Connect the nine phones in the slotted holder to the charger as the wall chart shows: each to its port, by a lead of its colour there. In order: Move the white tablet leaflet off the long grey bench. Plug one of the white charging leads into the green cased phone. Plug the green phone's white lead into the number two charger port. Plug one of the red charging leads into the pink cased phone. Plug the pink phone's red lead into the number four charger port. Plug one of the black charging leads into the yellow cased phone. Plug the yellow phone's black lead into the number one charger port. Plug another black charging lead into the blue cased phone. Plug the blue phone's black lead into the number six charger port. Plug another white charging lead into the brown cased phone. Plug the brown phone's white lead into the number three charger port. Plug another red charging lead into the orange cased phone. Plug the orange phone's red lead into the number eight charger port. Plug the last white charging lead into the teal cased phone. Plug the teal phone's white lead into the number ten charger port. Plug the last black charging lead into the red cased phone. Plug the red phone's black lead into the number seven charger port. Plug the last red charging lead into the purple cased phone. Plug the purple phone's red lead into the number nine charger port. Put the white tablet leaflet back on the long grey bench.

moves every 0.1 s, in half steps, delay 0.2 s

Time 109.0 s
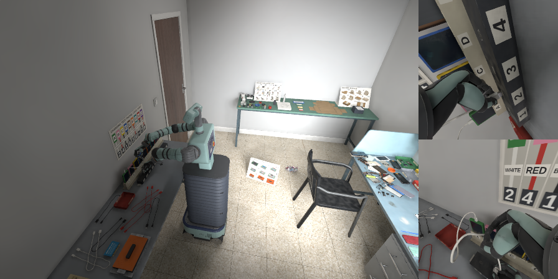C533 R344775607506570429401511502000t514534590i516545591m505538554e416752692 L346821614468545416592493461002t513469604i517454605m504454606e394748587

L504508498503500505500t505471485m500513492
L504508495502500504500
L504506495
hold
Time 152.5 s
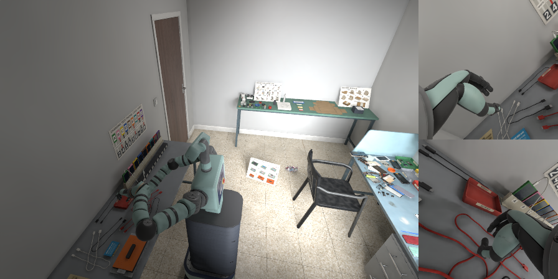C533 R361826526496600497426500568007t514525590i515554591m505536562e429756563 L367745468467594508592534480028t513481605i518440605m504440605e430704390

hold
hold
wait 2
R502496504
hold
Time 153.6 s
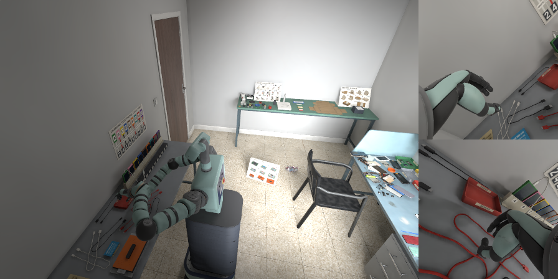C533 R361826526496600496426500568007t514525590i515554591m505536562e429757561 L367745468467594508592534480028t513481605i518440605m504440605e430704390

R489528488
R497526495
R500522500
R503512502
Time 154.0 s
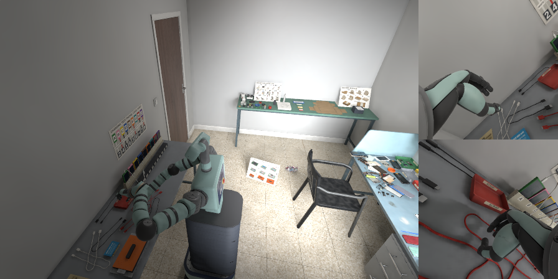C533 R357834522497600496428501570007t514525590i515554591m505536562e432761548 L367745467467594508592534480028t513481605i518440605m504440605e430704390

R503500502
hold
hold
Rt500502500i500498500
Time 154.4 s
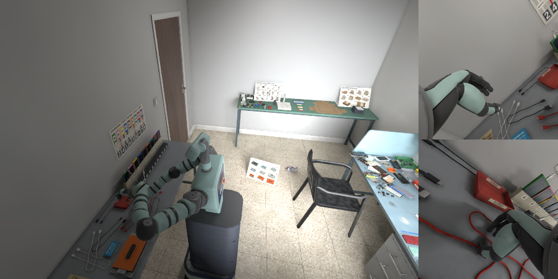C533 R357837522497600496428500570007t514525590i515554591m505536562e433762545 L367745468467594508592534480028t513481605i518440605m504440605e430704390

Rt500504500i500496500
hold
Ri500496500
R504500501t500502500i500496500
R504504501t500502500i500496500
R506508502t500502501i500496501
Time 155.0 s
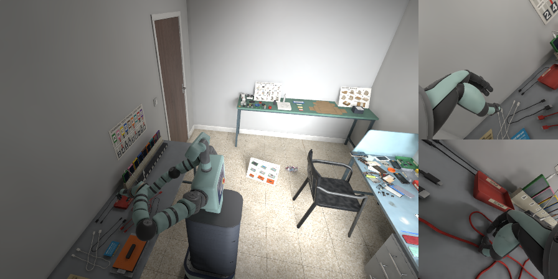C533 R357837522497600496428500570001t514529590i515549591m505536562e433762545 L367745468467594508592534480028t513481605i518440605m504440605e430704390

R506510502t500503501i500496501
R505508504
Rt500503501i500496501
Rt500503500i500496500
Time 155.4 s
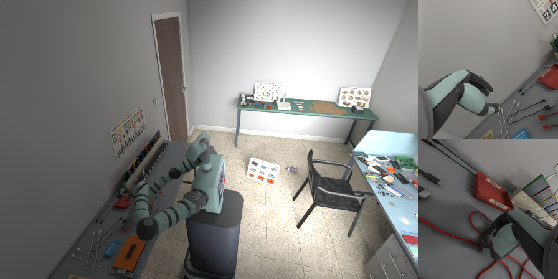C533 R357837522496600497428499570000t514531590i516546591m506536562e434763543 L368745467466594508592535480028t513481605i518440605m504440605e430704390

Rt500503500
R507506501i500496500
Rt500503501
Rt500499500i500500501
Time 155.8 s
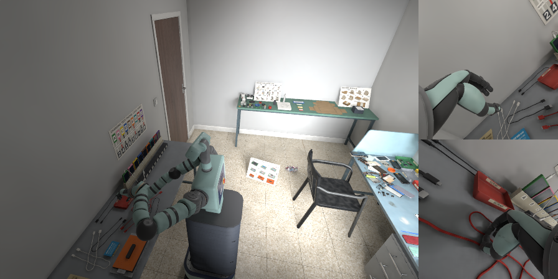C533 R357837522496600497428500570000t514532590i516544591m506536562e434763544 L367745468466594508592534480028t513481605i518440605m504440605e430704390

Rt500502499i500498499
Rt501503498i501496498m500500498
Rm500500497
hold
Rm500500497
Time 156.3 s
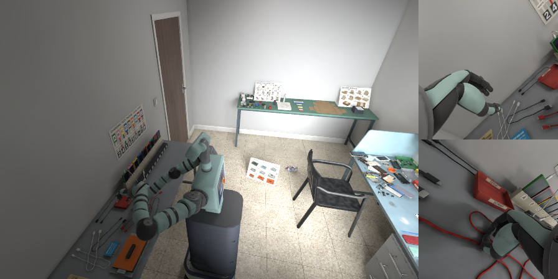C533 R357837522496600497428500570000t515532590i516544590m506536560e434763544 L367745468466594508592534480028t513481605i518440605m504440605e430704390

R506506499
hold
Rm500500497
R502496501500500500500
R504492501
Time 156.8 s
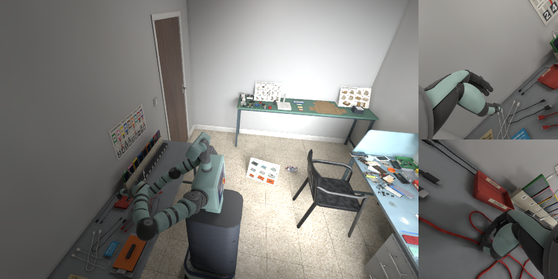C533 R357837522496600497429500570000t515532589i516544590m506536557e434763544 L368745468466594508592535480028t513481605i518440605m504440605e430704390

R507488501497500500500i500497499m500501499
R509478505
R509468507497498500500
R513452513495496503500
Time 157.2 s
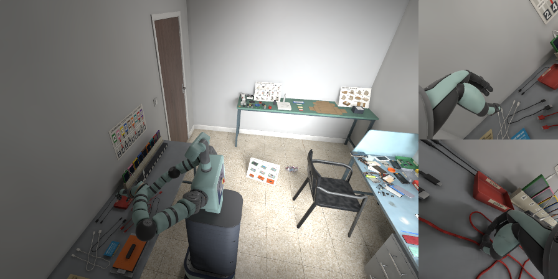C533 R357836522496600496429500570000t515532590i516543591m506537555e432762549 L367745467467594508592534480028t513481605i518440605m504440605e430704390

R517436521495494506500
R520426529495492506500
R523422536493492505500e493458592
R526424544490488510500e503458599
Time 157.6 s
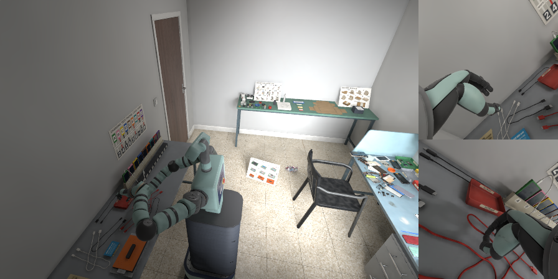C533 R360825525492599493426499567000t515532590i516543591m506537554e429756568 L367745468466594508592534480028t513481605i518440605m504440605e430704390

R528428548486484514500e518464606
R530430552485482516500e529468605
R532434556486482517500e537470601
R531438558486484517500e547470596
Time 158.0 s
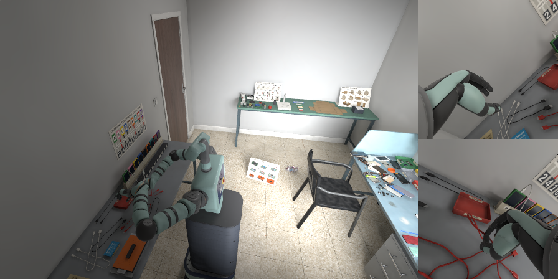C533 R365808534484597483420497559000t515532590i516543591m506537554e433748591 L367745468467594508592534480028t513481605i518440605m504440605e430704390

R530438559486484514500
R530438559486482514500
R531442560486482514500
R531444563489484514500
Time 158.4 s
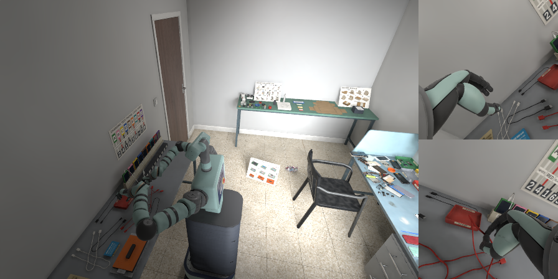C533 R371794546474592471413491549000t515532590i516543591m506537554e445741611 L367745468467594508592534480028t513481605i518440605m504440605e430704390

R533446565489486514500
R535446566487486513500
R535448566487486513500e586456553
R533448567489486514500
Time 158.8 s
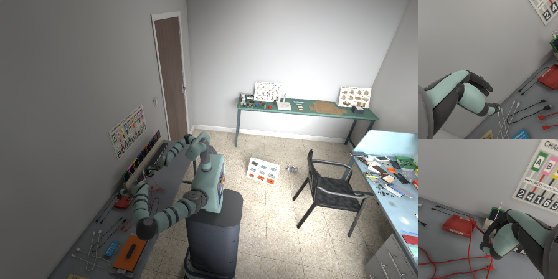C533 R378782560468586460410485540000t515532590i516543591m506537554e463734626 L367745468467594508592534480028t513481605i518440605m504440605e430704390

R532448566490486513500
R526442554491488511500
R522438540493490509500
R513432523
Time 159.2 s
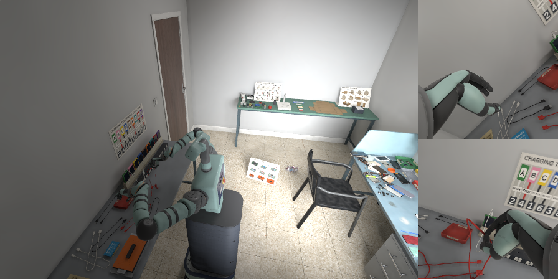C533 R385771574465579450408479532000t515532590i516543591m506537554e481724633 L367745468467594508592534480028t513481605i518440605m504440605e430704390

R504428508
R502422501
R501418498
R503414500
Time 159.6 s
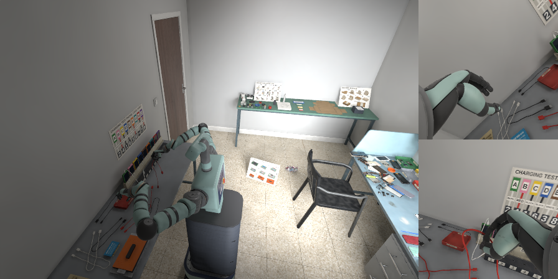C533 R387756578464577447407477530000t515532590i516543591m506537554e487715633 L367745468466594508592534480028t513481605i518440605m504440605e430704390

R502412501
R502410501499500502500
R501410498e502470491
R501410498
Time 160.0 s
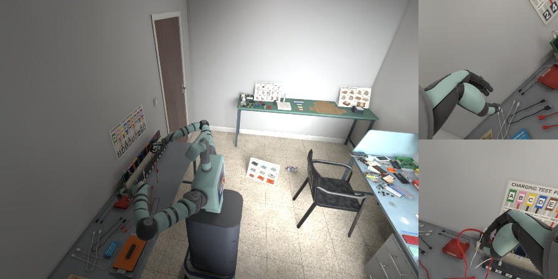C533 R387740578464577447407477530000t515532590i516543591m506537554e488709632 L367745468466594508592534480028t513481605i518440605m504440605e430704390

R501410498
R503412500
R503416500
R503430500
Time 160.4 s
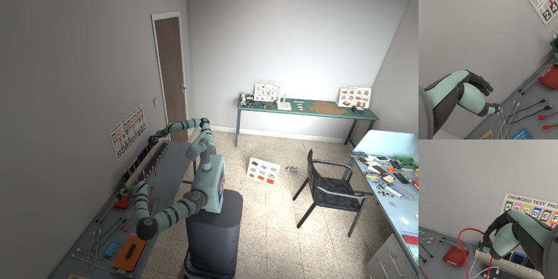C533 R387718578464576447407477530000t515532590i516543591m506537554e488702630 L367745468466594508592534480028t513481605i518440605m504440605e430704390

R503450500
R503472500
hold
hold
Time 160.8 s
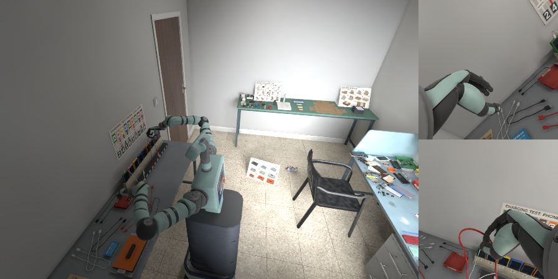C533 R387705578464576447407477530000t515532590i516543591m506537554e487700629 L367745468466594508592534480028t513481605i518440605m504440605e430704390

hold
hold
hold
R502498497
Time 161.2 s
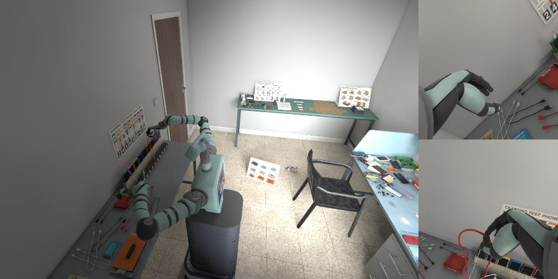C533 R387704578464576447407477530000t515532590i516543591m506537554e487700629 L367745468467594508592534480028t513481605i518440605m504440605e430704390

hold
hold
hold
R503498500
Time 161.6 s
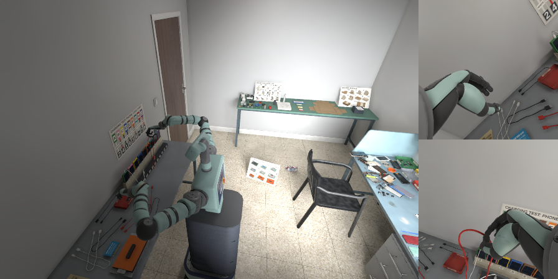C533 R387705578464576447407477530000t515532590i516543591m506537554e487700629 L367745468467594508592534480028t513481605i518440605m504440605e430704390

hold
hold
hold
hold
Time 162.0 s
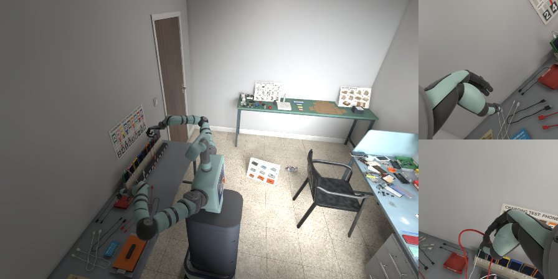C533 R387705578464576447407477530000t515532590i516543591m506537554e487700629 L367745468467594508592534480028t513481605i518440605m504440605e430704390

hold
hold
hold
hold
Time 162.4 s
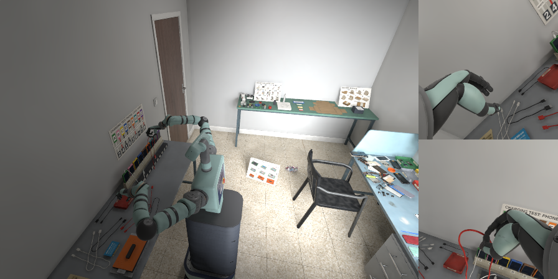C533 R387705578464576447407477530000t515532590i516543591m506537554e487700629 L367745468467594508592534480028t513481605i518440605m504440605e430704390

hold
hold
hold
R499476494
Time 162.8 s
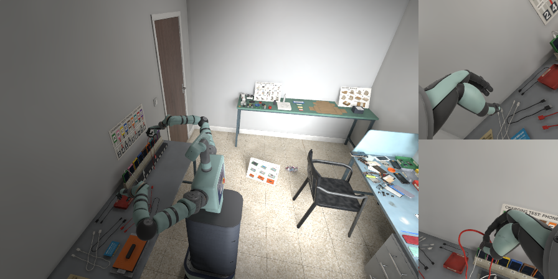C533 R387705578464576447407477530000t515532590i516543591m506537554e487700629 L367745468467594508592534480028t513481605i518440605m504440605e430704390

R494456488
R487452477
R482456468
R475472457
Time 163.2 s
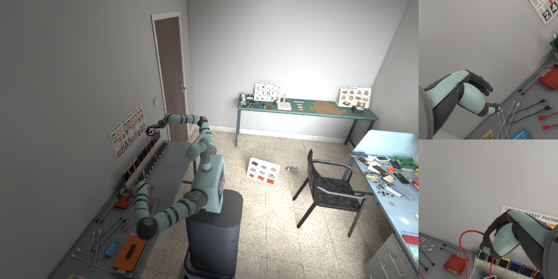C533 R386699576464576447407477530000t515532590i516543591m506537554e482698627 L367745468466594508592534480028t513481605i518440605m504440605e430704390

R468490447
R461496436e444482468
R456496427e440478460
R448496415
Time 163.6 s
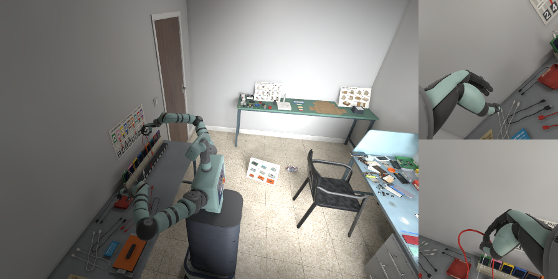C533 R379695566464577447407477529000t515532590i516543591m506537554e471694622 L367745468466594508592534480028t513481605i518440605m504440605e430704390

R439496406
R434498397
R432498392
R434496397
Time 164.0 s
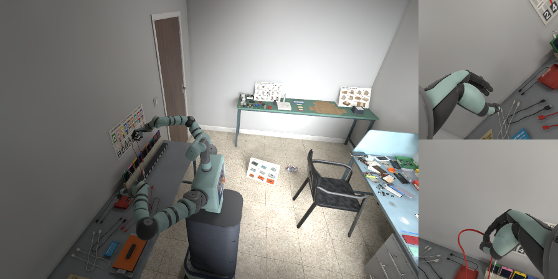C533 R366694547464577447407477529000t515532590i516543591m506537554e454690608 L367745468466594508592534480028t513481605i518440605m504440605e430704390

R438496402
R446496411
R453496424
R460496438
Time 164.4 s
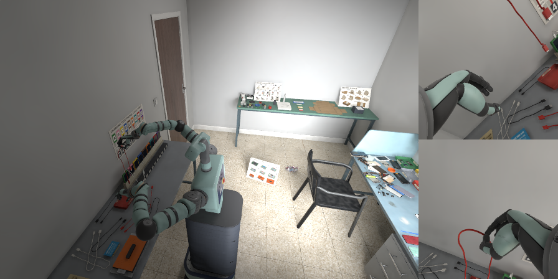C533 R352694527465577447407478529000t515532590i516543591m506537554e442689592 L367745468467594508592534480028t513481605i518440605m504440605e430704390

R465496447
R474496459
R481498469
R488498480
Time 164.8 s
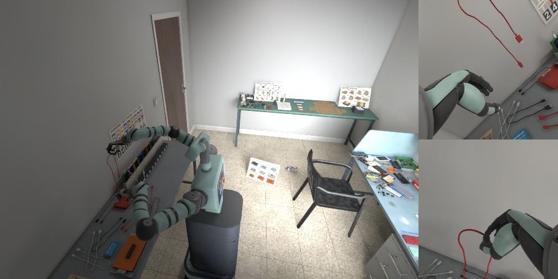C533 R341694511465577447407477529000t515532590i516543591m506537554e434691570 L367745468467594508592534480028t513481605i518440605m504440605e430704390

R494496488
R498496496
hold
hold
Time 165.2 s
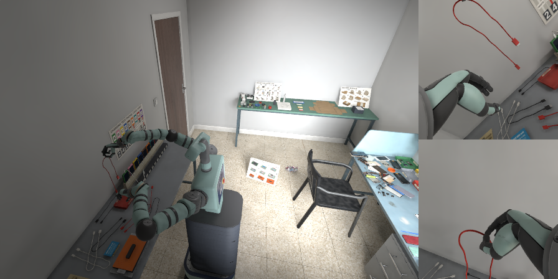C533 R338694506464577447407477530000t515532590i516543591m506537554e432692564 L367745468467594508592534480028t513481605i518440605m504440605e430704390

hold
hold
R505496504
R506496505
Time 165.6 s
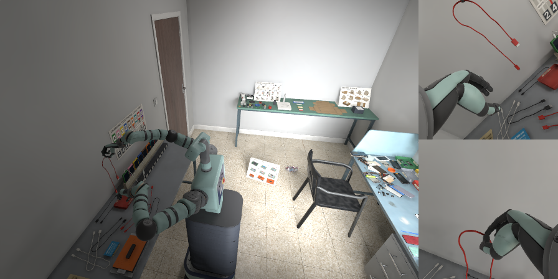C533 R338694506464576447407477530000t515532590i516543591m506537554e432692564 L367745468467594508592534480028t513481605i518440605m504440605e430704390

R506496505
hold
hold
hold
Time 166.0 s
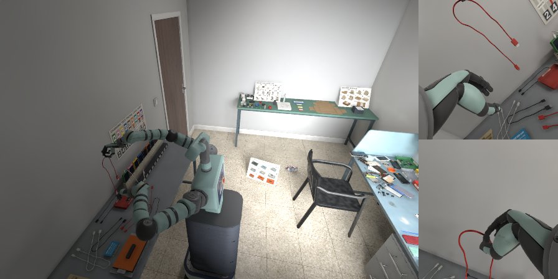C533 R338694506463576447407476530000t515532590i516543591m506537554e433692565 L367745468467594508592534480028t513481605i518440605m504440605e430704390

B501498500
B502493500
B504486500
B506478500
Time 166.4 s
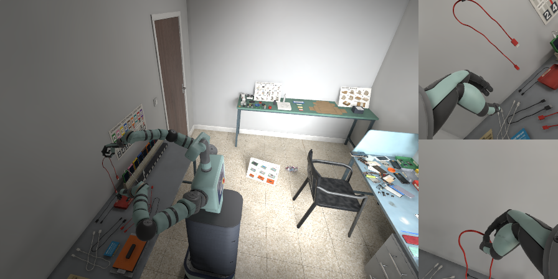C533 R338694507464577447407476530000t515532590i516543591m506537554e432692566 L367745468467594508592534480028t513481605i518440605m504440605e430704391

B509470500
B511463500
B513457500
B514451500
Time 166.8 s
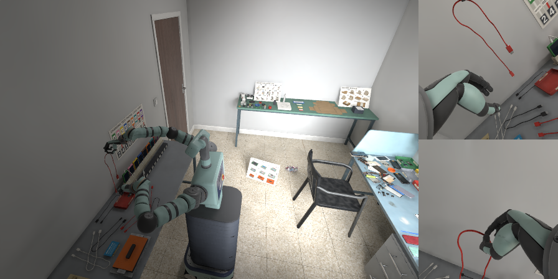C533 R337694521464576447407476530000t515532590i516543591m506537554e432692580 L366745482467594508592534480028t513481605i518440605m504440605e428704405

B516447499
B517443499
B518439500
B519436500
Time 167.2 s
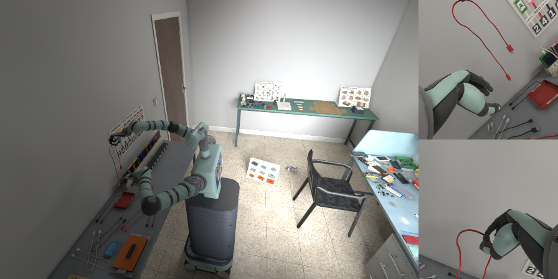C533 R335694545463576447407476530000t515532590i516543591m506537554e430692604 L364745506467594508592534480028t513481605i518440605m504440605e427704429

B519434500
B519433500
B520434499
B519435499
